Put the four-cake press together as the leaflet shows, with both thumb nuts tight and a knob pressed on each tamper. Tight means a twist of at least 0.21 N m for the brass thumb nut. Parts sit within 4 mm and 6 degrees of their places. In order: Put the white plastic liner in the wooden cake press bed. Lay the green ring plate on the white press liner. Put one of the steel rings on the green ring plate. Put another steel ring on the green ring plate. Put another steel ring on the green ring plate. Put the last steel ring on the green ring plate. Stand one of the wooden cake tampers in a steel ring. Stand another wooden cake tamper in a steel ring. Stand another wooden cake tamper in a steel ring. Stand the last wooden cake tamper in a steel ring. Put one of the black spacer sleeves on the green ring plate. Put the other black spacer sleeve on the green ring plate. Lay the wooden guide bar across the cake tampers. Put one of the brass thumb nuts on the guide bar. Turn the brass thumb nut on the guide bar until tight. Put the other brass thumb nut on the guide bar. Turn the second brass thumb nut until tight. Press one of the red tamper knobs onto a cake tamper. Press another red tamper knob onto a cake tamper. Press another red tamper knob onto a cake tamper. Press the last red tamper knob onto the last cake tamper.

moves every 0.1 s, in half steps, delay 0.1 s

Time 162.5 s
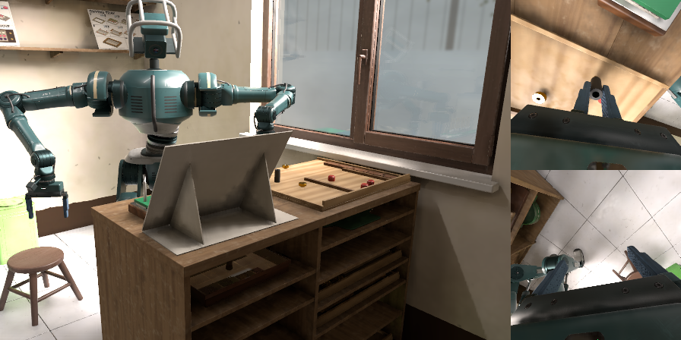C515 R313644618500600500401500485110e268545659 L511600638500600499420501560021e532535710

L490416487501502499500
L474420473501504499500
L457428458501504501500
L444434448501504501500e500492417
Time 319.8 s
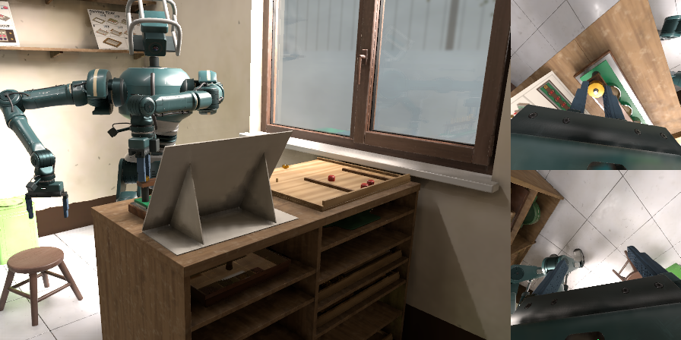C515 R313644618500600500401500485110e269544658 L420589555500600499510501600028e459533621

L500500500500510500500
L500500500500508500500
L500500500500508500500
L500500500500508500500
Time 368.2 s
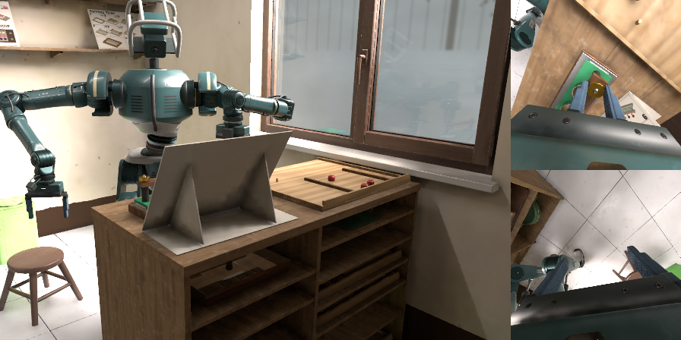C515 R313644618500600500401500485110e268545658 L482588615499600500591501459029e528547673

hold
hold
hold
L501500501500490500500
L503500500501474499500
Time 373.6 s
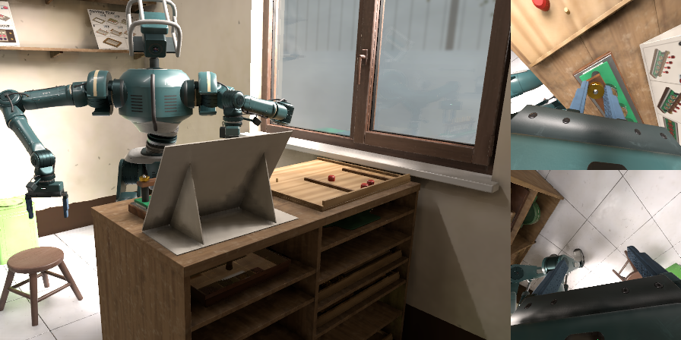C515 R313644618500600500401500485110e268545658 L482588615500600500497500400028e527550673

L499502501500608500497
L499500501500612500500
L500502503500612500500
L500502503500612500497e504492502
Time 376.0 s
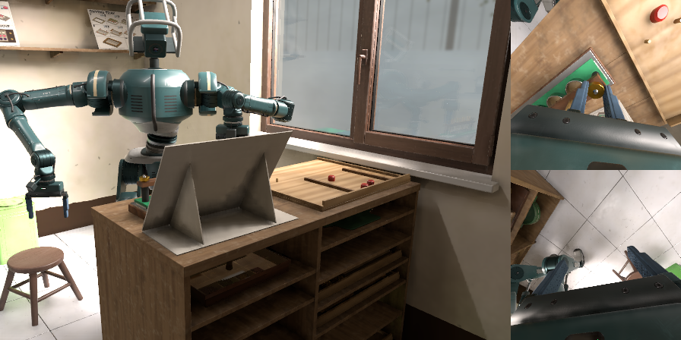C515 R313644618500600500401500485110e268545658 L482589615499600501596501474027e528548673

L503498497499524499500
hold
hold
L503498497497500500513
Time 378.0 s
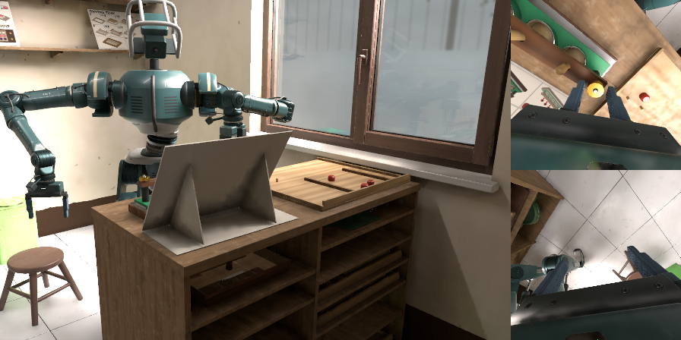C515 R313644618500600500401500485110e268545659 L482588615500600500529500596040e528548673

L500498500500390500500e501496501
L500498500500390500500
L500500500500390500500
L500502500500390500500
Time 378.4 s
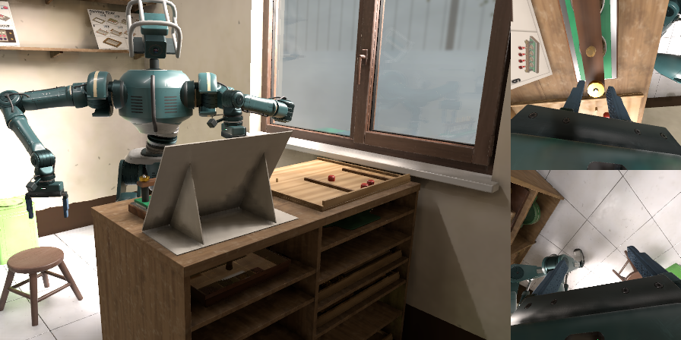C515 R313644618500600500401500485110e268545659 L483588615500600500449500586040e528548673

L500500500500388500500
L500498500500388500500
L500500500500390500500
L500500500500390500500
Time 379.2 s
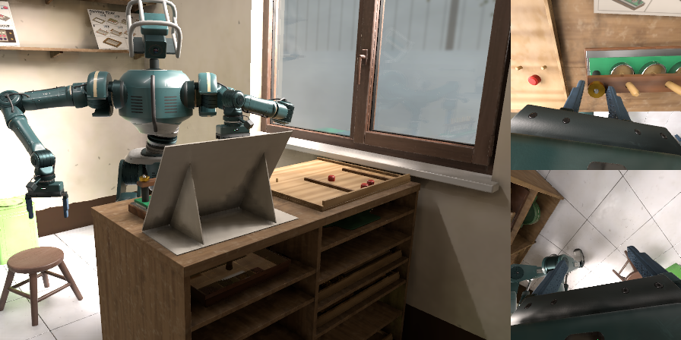C515 R313644618500600500401500485110e268545659 L482588615500600500425500434040e527550673

L500500500500390500500
L500500500500394500500
L500500500500420500500
L499500501500450500500
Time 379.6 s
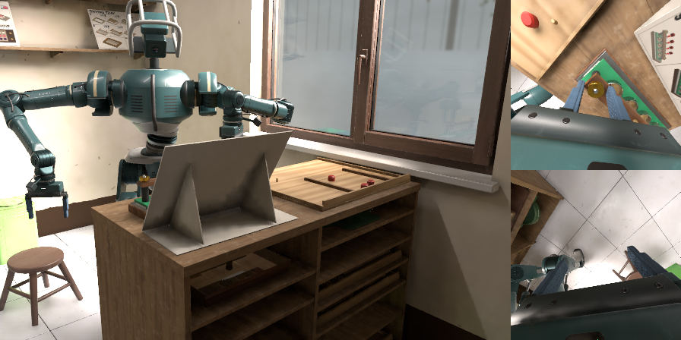C515 R313644618500600500401500485110e268545658 L482588615500600500486500401040e527550673

L500500500500476500500
L499500499500492500500
hold
L500500500500500500497
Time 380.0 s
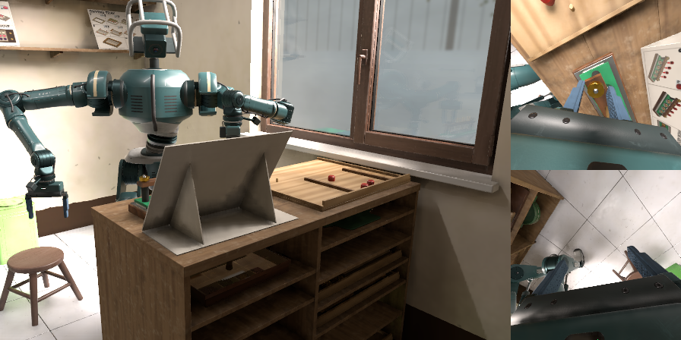C515 R313644618500600500401500485110e268545658 L482588615500600500510500400040e527550673

hold
L500500500500500500497
L500500500
L500500500500502500497
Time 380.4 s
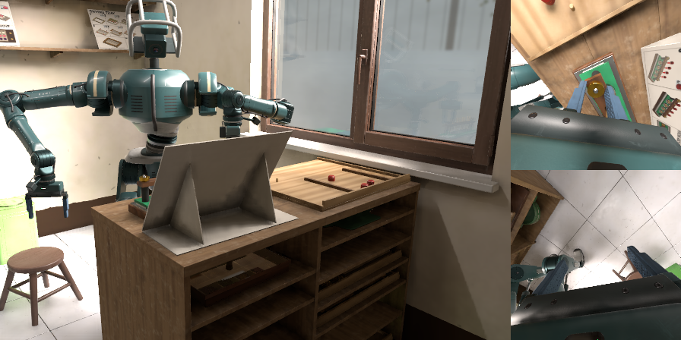C515 R313644618500600500401500485110e268545658 L482588615500600500510500401034e527550673

hold
L500500500500500500497
hold
L500500500500500500497
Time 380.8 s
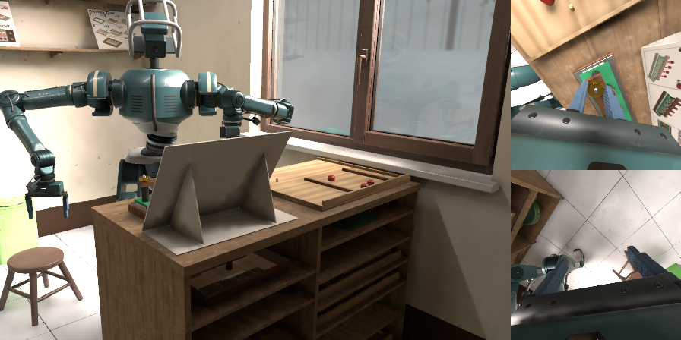C515 R313644618500600500401500485110e268545658 L482588615500600500509500400029e527550673

hold
L500500500500500500497
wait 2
L500500500500516500497
L500500500500536500500
L500500500500566500500
L501502501500594500500
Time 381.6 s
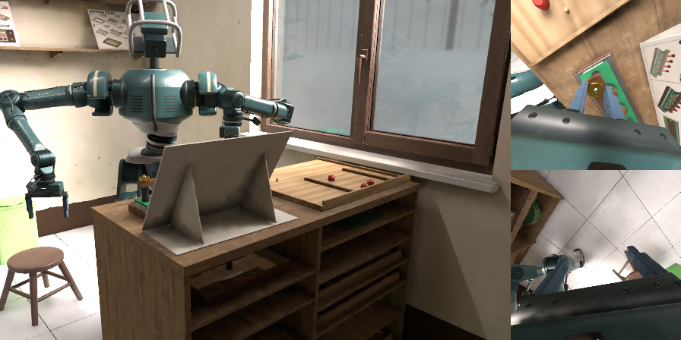C515 R313644618500600500401500485110e268545658 L482588615500600500491500400029e527550673

L501502501500608500500
L501502499500612500500
L501502499500612500500
L501502499500610500500
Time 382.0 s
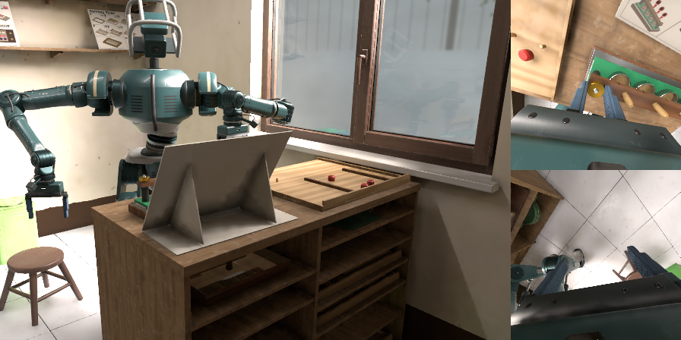C515 R313644618500600500401500485110e268545658 L482588615500600500422500437029e527550673

L501502499500610500500
L500502500499612499500
L500500500499612499500e503490503
L500500500500610500500
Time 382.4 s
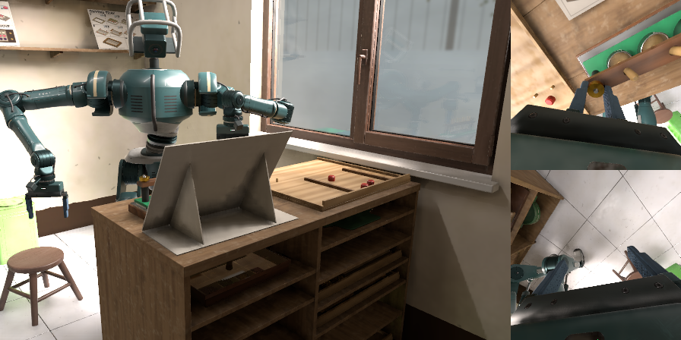C515 R313644618500600500401500485110e268545658 L482588615500600500400500504029e527550673

L500502500500610500500
L500502500500612500500
L500502500500612500500
L500502500500610500500
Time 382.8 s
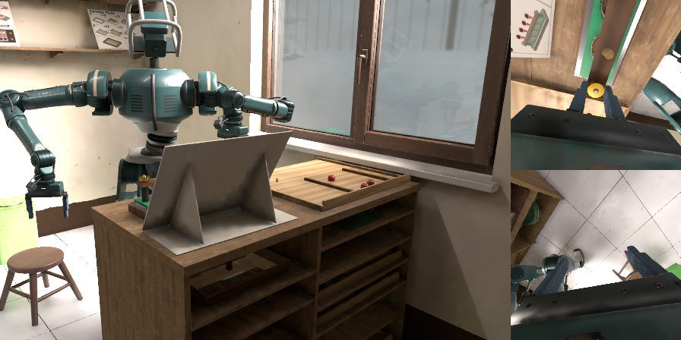C515 R313644618500600500401500485110e268544658 L482588615500600500444500583029e528548673

L500502500500610500500
L501502501500612500500
L501500501500612500500
L501500501500610500500
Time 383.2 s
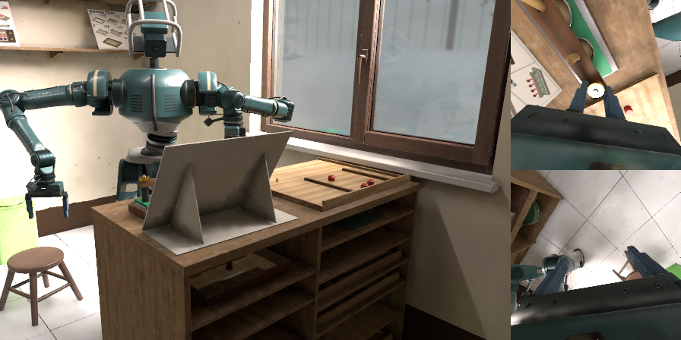C515 R313644618500600500401500485110e268544658 L482588615500600499512501599029e528548673

L501498501500610500500
L501498501500612500500
L501498501500612500500
L501498501500610500500
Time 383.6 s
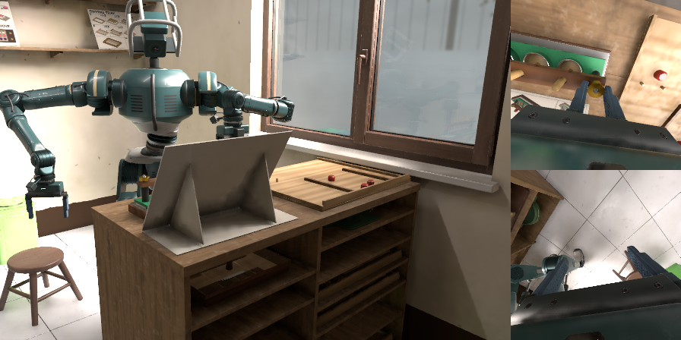C515 R313644618500600500401500485110e268544658 L482588615499600500581501558029e528548673

L503498500500610500500
L503498500500606500500
L503500500500580500500
L503500500500550500500
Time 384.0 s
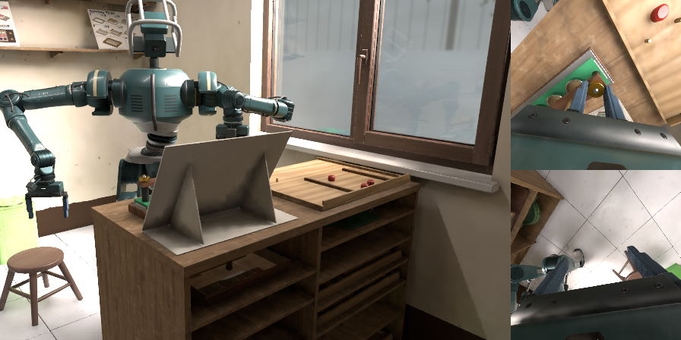C515 R313644618500600500401500485110e268544658 L482588615499600500598501481029e528548673

L504500502499524499500e501492501
hold
L504500502501500499500
hold
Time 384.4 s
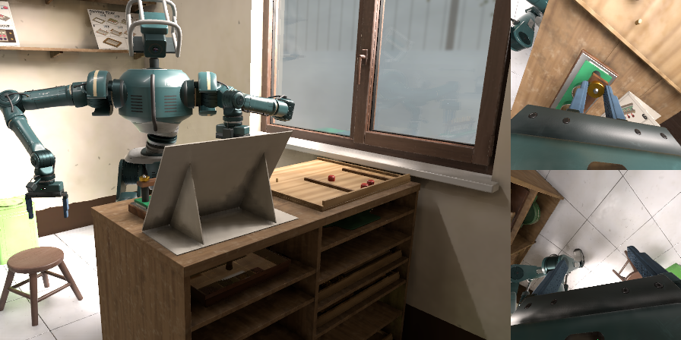C515 R313644618500600500401500485110e268545658 L482588615499600500591501458029e528547673

hold
L500500500500500500500
hold
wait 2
L500500500500500500511
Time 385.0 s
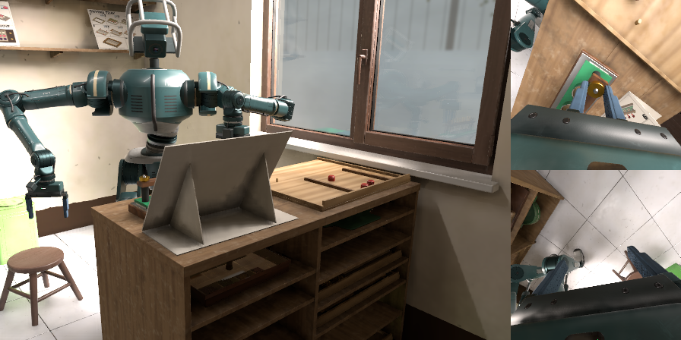C515 R313644618500600500401500485110e268545658 L482588615499600500591501458029e528547673

hold
hold
hold
L500500500500498500500
L500500500500486500500
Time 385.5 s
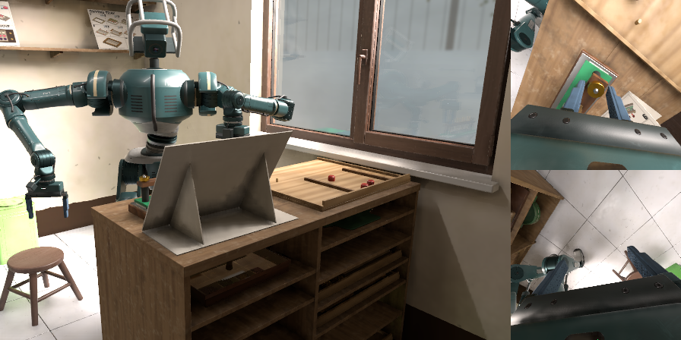C515 R313644618500600500401500485110e268545658 L482588615499600500591501458040e528547673

L501500499500470500500
L500500500500440500500
L500500500500410500500
L500498500500394500500
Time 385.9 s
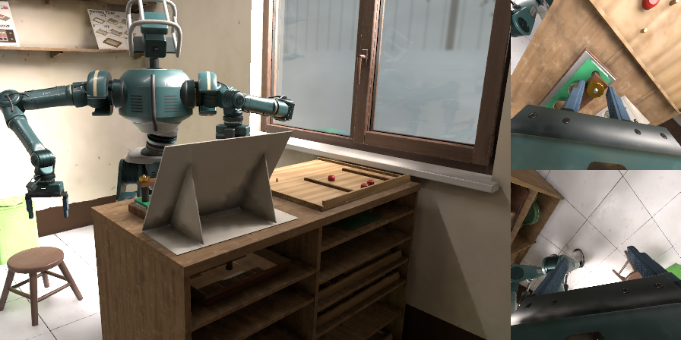C515 R313644618500600500401500485110e268545658 L482588615499600500600501490040e528547673

L500500500500390500500
L500500500500388500500
L500500500501388501500
L500500500501390501500
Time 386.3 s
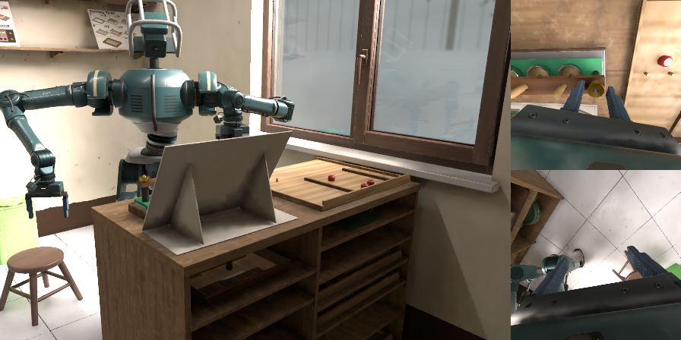C515 R313644618500600500401500485110e268545658 L482588615500600499581500558040e528548673

L500500500500390500500
L500500500500388500500
L501500501500388500500e501496501
L501502501500390500500
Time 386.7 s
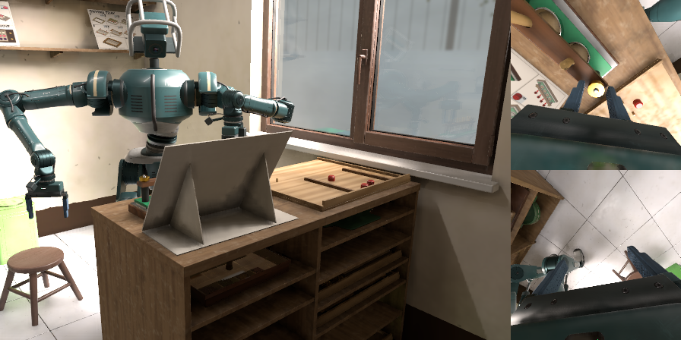C515 R313644618500600500401500485110e268545658 L482588615500600500512501599040e528549673

L500500500500390500500
L499500499500390500500
L500500500500388500500
L501500501500388500500
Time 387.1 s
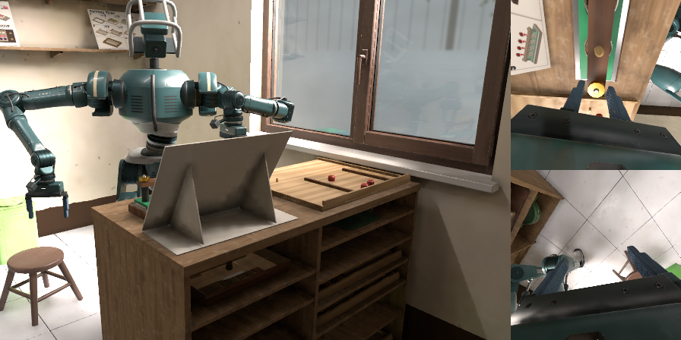C515 R313644618500600500401500485110e268545658 L483588615500600500436500577040e528549673

L501500501500390500500
L500502500500390500500
L499502499500390500500
L499500499500390500500
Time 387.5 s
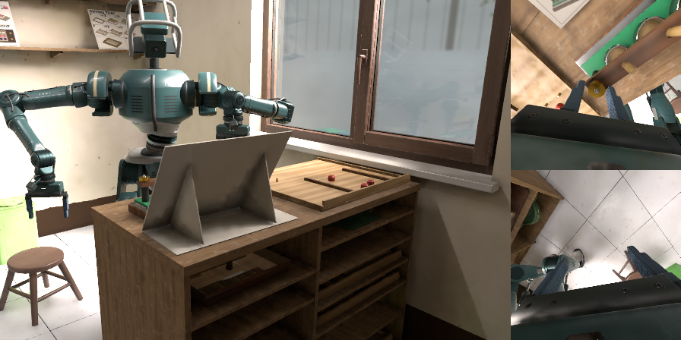C515 R313644618500600500401500485110e268545658 L483589615500600500400500504040e527550673

L500500500500388500500e500496500
L500500500500388500500
L500500500500390500500
L500500500500390500500
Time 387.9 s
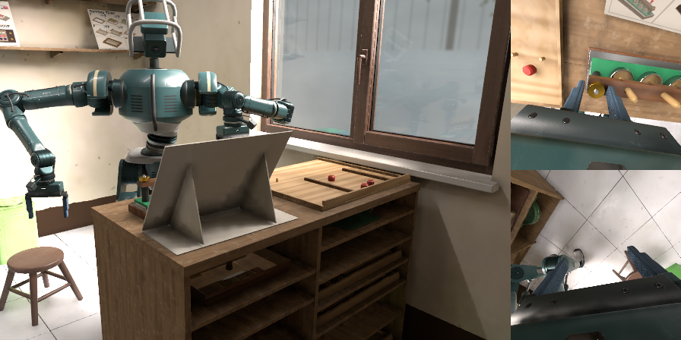C515 R313644618500600500401500485110e268545658 L483589615500600500437500422040e527550673

L501500499500390500500
L500500500500414500500
L500500500500444500500
L500500500500472500500
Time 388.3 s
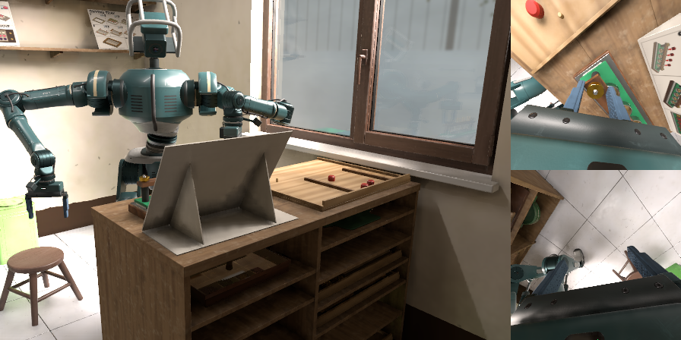C515 R313644618500600500401500485110e268545658 L482589615500600500501500400040e527551673

L500500500501490501500
hold
L500500500500500500497
hold
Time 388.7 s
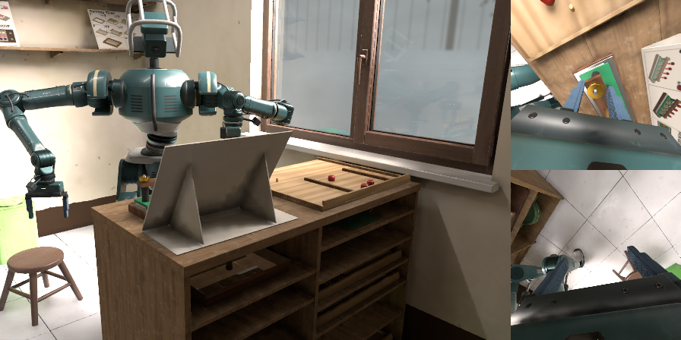C515 R313644618500600500401500485110e268545658 L482589615500600501510501400039e527551673

L500500500500500500497
hold
L500500500500500500497
hold
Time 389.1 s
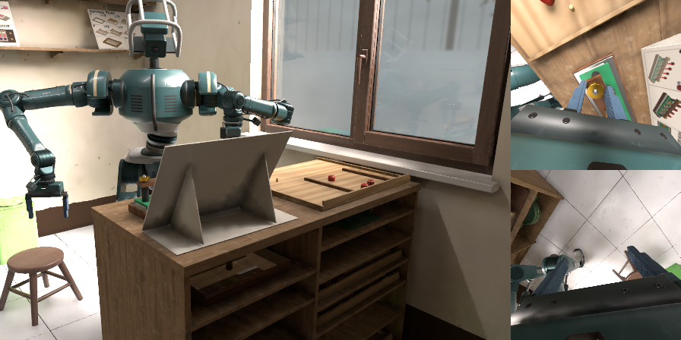C515 R313644618500600500401500485110e268545658 L482589615500600500510500401031e527551673

L500500500500500500497
hold
L500500500500500500497
hold
L500500500500500500497
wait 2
L500500500500516500500
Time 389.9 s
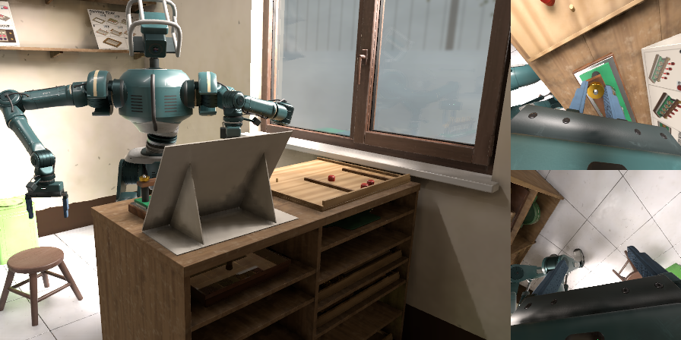C515 R313644618500600500401500485110e268545658 L482589615500600501510501401029e527551673

L500500500500536500500
L500500500500568500497
L500498500500596500500
L500498500500608500500
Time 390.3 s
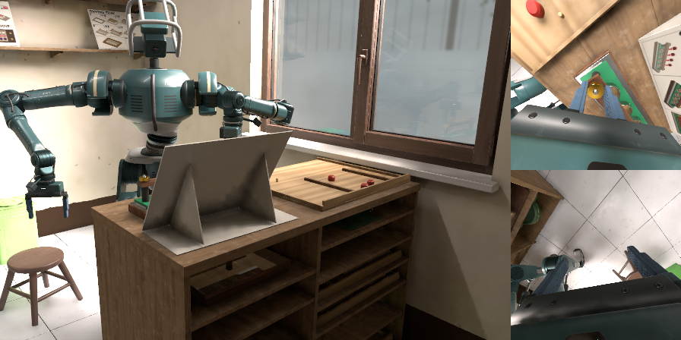C515 R313644618500600500401500485110e268545658 L482589615500600501482501402029e527551673

L500498500499610501500
L499498501499610501500
L499498501499612499500
L500498503499612499500e503490500
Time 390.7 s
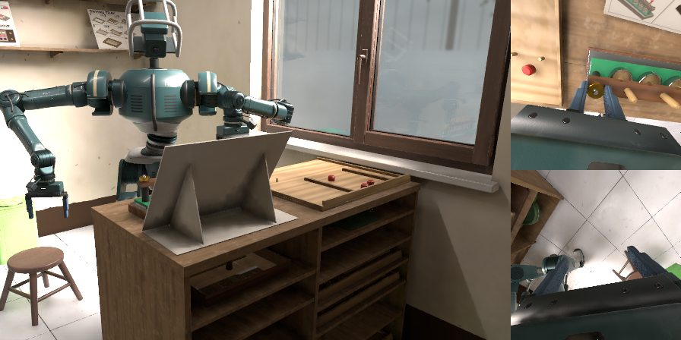C515 R313644618500600500401500485110e268545658 L483589615500600500411500454029e527550673

L500498503500612500500
L501498501500610500500
L503498503501610499500
L503498503501612499500
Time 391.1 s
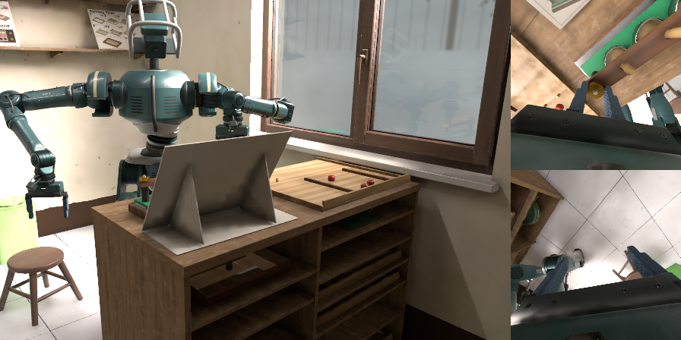C515 R313644618500600500401500484110e268545659 L482589615500600499403500524029e528549673

L501498501500612500500
L501498501500610500500
L501498501500610500497
L500498500500610500497
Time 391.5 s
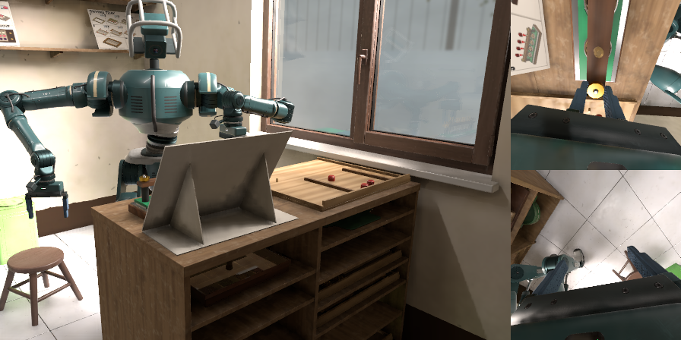C515 R313644618500600500401500485110e268545659 L482589615500600500461500592029e528549673

L500498500500610500497e500492500
L500498500499612499497
L500498500499612499500
L500498500500612500500
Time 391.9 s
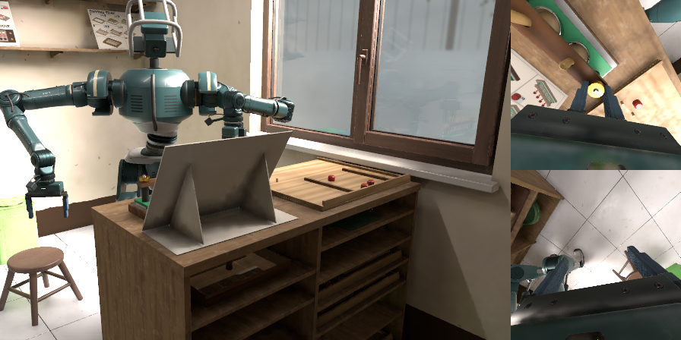C515 R313644618500600500401500485110e268544658 L482589615500600500532501595028e528548673

L499498501500612500500
L500498500500610500497
L500498500500610500500
L501498501500610500500
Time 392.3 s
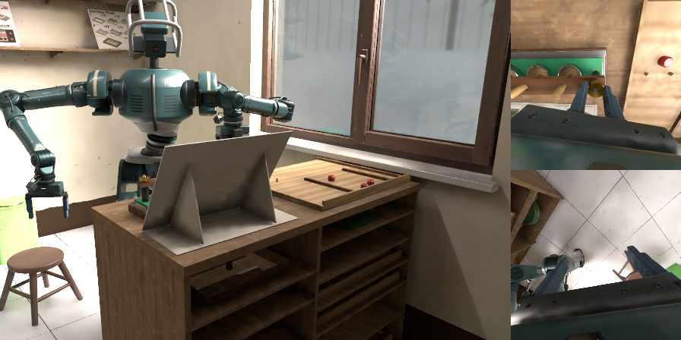C515 R313644618500600500401500485110e268545658 L482589615499600500591501540027e528548673

L501500501500606500500
L501500501500582500500
L501500501500552500500
L501500501500524500500
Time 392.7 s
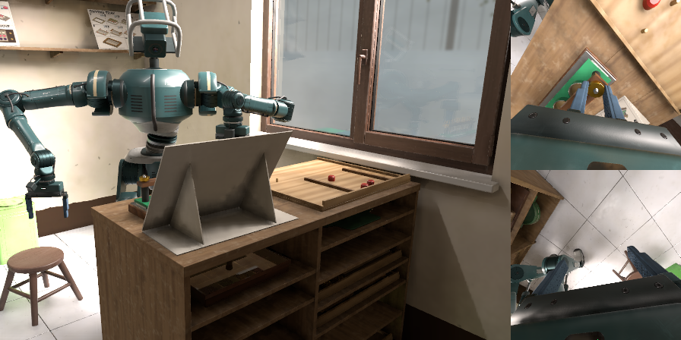C515 R313644618500600500401500485110e268545658 L482589615499600500595501469027e528548673

hold
hold
L501500501500500500513
hold
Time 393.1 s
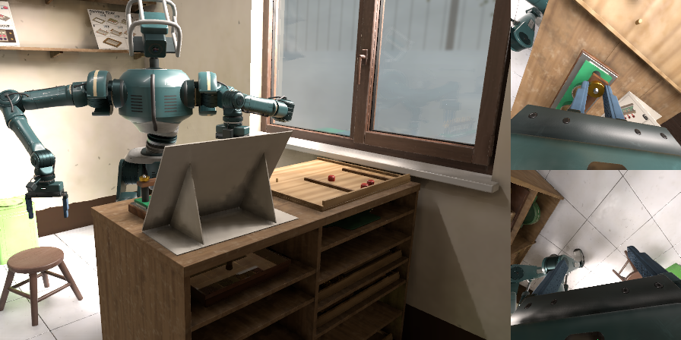C515 R313644618500600500401500485110e268545658 L482589615499600500591501458027e528548673

hold
hold
L500502500500494500500
L500500500500476500500
